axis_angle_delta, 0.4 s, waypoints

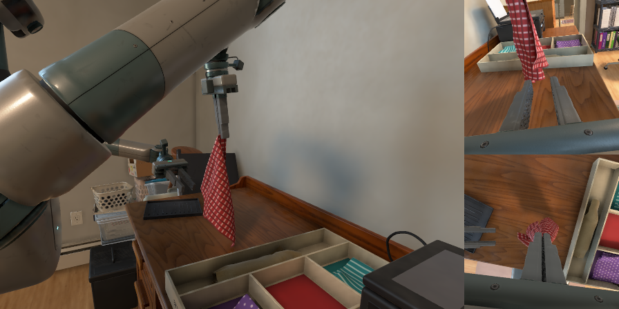R 553 101 338, 14 0 -99, 1 -100 0, 2. L 496 249 143, 9 -96 -28, -100 -9 0, 30. Base. Camera 158 -584 423, 52 84 -18, 85 -52 2

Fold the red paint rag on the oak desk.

right position: 0.5 -0.1 0.0; rotation: 0.04 0.02 1.00 11.9; gripper: 0.0
left position: -0.2 -0.3 0.2; rotation: -0.16 0.13 0.98 0.3
base: 0.0 0.0 0.0
